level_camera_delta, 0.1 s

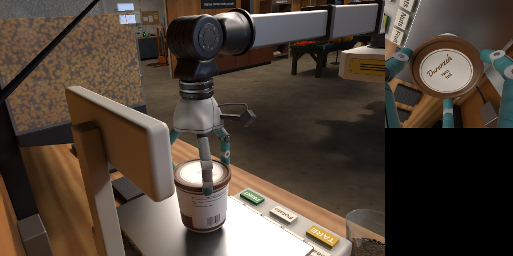R -3 273 479, -2 100 -1, -78 -2 -63, 110, tips 0 -67 147, 53 29 147, -54 29 147. Camera 526, -2 36 93, 100 6 0

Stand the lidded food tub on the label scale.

R500503500500500500485t500522501i471486497m530483497
